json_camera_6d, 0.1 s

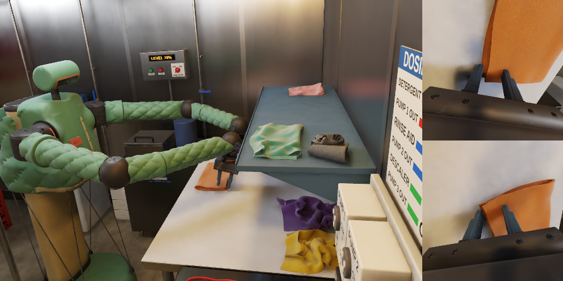R 58 197 1556, -14 91 39, -96 -22 16, 38. L 110 118 1763, -14 91 39, -96 -22 18, 38. Base. Camera 1646, -8 -94 -34
{"right": {"position": [0.058, 0.197, 1.556], "rotation": [-0.234, 0.355, -0.905, -0.962, -0.220, 0.163], "gripper": 0.038}, "left": {"position": [0.110, 0.118, 1.763], "rotation": [-0.252, 0.348, -0.903, -0.958, -0.224, 0.180], "gripper": 0.038}, "base": [0.000, 0.000, 0.000]}

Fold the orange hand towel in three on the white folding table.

{"right": {"position": [0.058, 0.197, 1.556], "rotation": [-0.234, 0.355, -0.905, -0.962, -0.220, 0.163], "gripper": 0.038}, "left": {"position": [0.111, 0.120, 1.763], "rotation": [-0.251, 0.349, -0.903, -0.958, -0.224, 0.180], "gripper": 0.038}, "base": [0.000, 0.000, 0.000]}
